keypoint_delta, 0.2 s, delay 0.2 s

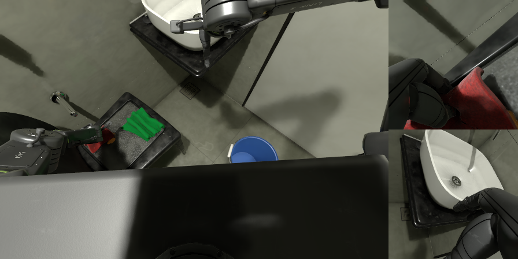R 29 338 363, 0 100 0, -6 0 100, 81, tips 13 -10 103, 18 89 104, 3 89 105, -11 90 102, -24 88 86. L -486 830 300, 0 100 0, 85 0 -53, 0, tips 3 -40 100, 18 -39 104, 3 -53 106, -11 -44 103, -24 -44 92. Camera 1283, 0 93 37, 100 0 0

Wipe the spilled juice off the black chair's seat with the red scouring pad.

R500500500 L530502487499500502499500502t514472482i498516491m500512495r502507497l501501499
